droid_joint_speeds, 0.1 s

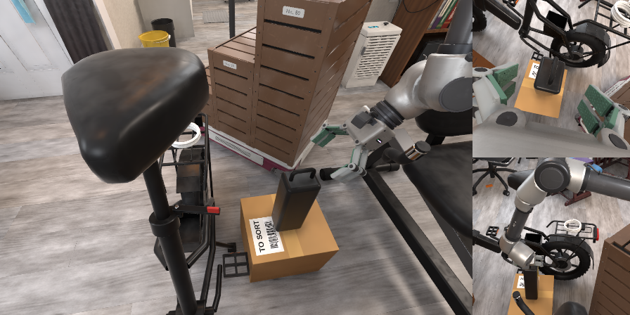R joints 47 70 89 114 -41 -33, 536 -551 600, -43 -42 -80, -70 71 0, 112. Camera 568 -971 1010, -40 53 -74, 81 59 -1

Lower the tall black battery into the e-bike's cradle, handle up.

[0.08, 0.22, -0.18, -0.11, 0.04, 0.04, 0.00]
